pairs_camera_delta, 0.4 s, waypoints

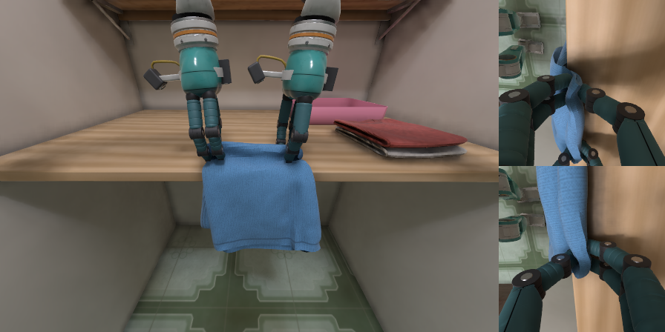R 70 -27 302, -9 90 42, 1 -42 91, 3, tips 0 -10 147, 12 10 148, -12 10 147. L -60 -32 304, 9 90 42, 1 -42 91, 3, tips 0 1 144, 12 -18 146, -12 -19 146. Base. Head 2 28. Camera 950, 0 -88 -47

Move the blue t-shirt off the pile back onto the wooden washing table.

R: position x=+2 y=-33 z=+69 rotation rx=-1.8 ry=+0.0 rz=+0.0 grip=-3 thumb thumb_x=+0 thumb_y=+14 thumb_z=-6 index index_x=+0 index_y=-10 index_z=-4 middle middle_x=+0 middle_y=-10 middle_z=-4 | L: position x=-1 y=-31 z=+69 rotation rx=-2.0 ry=+0.1 rz=+0.0 grip=-3 thumb thumb_x=+0 thumb_y=-7 thumb_z=-4 index index_x=+0 index_y=+7 index_z=-2 middle middle_x=+0 middle_y=+6 middle_z=-2 | base forward=+0 left=+0 turn_left=+0.0 | head pan=-0.1 tilt=+0.0
